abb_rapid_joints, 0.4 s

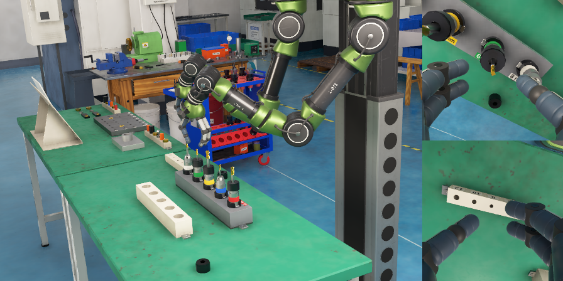R joints 30 11 127 -25 -104 -154, 424 -475 201, 0 0 -100, -34 94 0, 26, tips 0 -22 145, 12 21 147, -12 21 146. L joints -35 30 97 17 -91 158, 537 -142 207, 0 0 -100, 45 -89 0, 48, tips 0 33 146, 12 -32 147, -12 -32 147. Torso joints 666. Base. Camera 1300 1588 781, -41 -86 -29, -89 45 -6
T_ROB_R: MoveAbsJ [30.5,11.2,126.8,-24.9,-103.6,-153.6], vmax, fine, tool0;
T_ROB_R: g_MoveTo 26.4;
T_ROB_R: Set_thumb [0.0,-22.4,145.4];
T_ROB_R: Set_index [11.5,20.9,146.6];
T_ROB_R: Set_middle [-11.5,21.4,146.2];
T_ROB_L: MoveAbsJ [-35.2,30.2,97.2,17.4,-90.6,158.1], vmax, fine, tool0;
T_ROB_L: g_MoveTo 47.5;
T_ROB_L: Set_thumb [0.0,32.9,145.6];
T_ROB_L: Set_index [11.5,-31.7,146.6];
T_ROB_L: Set_middle [-11.5,-31.6,146.6];
Set_torso [665.6];
Set_base [0.0,0.0,0.0];

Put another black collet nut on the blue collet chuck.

T_ROB_R: MoveAbsJ [30.4,11.2,126.8,-24.9,-103.6,-153.6], vmax, fine, tool0;
T_ROB_R: g_MoveTo 26.6;
T_ROB_R: Set_index [11.5,21.0,146.6];
T_ROB_L: MoveAbsJ [-23.9,28.7,101.2,16.5,-92.8,160.5], vmax, fine, tool0;
T_ROB_L: g_MoveTo 48.2;
T_ROB_L: Set_thumb [0.0,33.1,145.6];
T_ROB_L: Set_index [11.5,-31.9,146.6];
T_ROB_L: Set_middle [-11.5,-31.8,146.6];
